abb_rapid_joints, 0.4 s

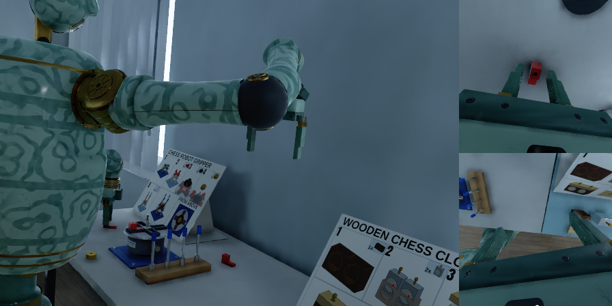R joints 152 86 -125 112 155 -139 80, 346 -453 402, 0 0 -100, 0 -100 0, 110. L joints 67 35 -88 67 97 -81 4, 524 269 30, -1 0 -100, 80 60 0, 40. Torso joints 384. Base. Camera -598 -941 528, 83 54 -13, 55 -83 10
T_ROB_R: MoveAbsJ [151.5,85.8,-124.9,112.2,155.1,-139.1,80.3], vmax, fine, tool0;
T_ROB_R: g_MoveTo 110.0;
T_ROB_L: MoveAbsJ [66.8,34.8,-88.4,66.6,96.8,-80.5,4.2], vmax, fine, tool0;
T_ROB_L: g_MoveTo 40.4;
Set_torso [383.6];
Set_base [0.0,0.0,0.0];

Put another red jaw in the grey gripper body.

T_ROB_L: MoveAbsJ [66.7,34.7,-88.4,66.5,96.7,-80.4,4.1], vmax, fine, tool0;
T_ROB_L: g_MoveTo 0.4;
